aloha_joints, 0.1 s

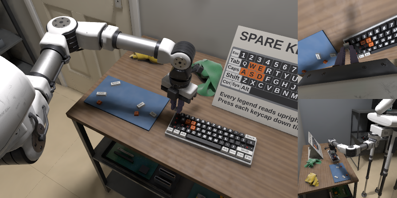R joints -28 92 95 109 86 86 -70, 652 -205 884, -7 2 -100, -18 -98 0, 15. Torso joints 650. Base. Camera 131 -406 1571, 56 34 -75, 46 -88 -5
[-0.493, 1.607, 1.658, 1.900, 1.498, 1.506, -1.218, 0.13, 0.650, 0.000, 0.000, 0.000]

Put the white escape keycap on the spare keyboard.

[-0.494, 1.600, 1.669, 1.908, 1.511, 1.479, -1.406, 0.12, 0.650, 0.000, 0.000, 0.000]
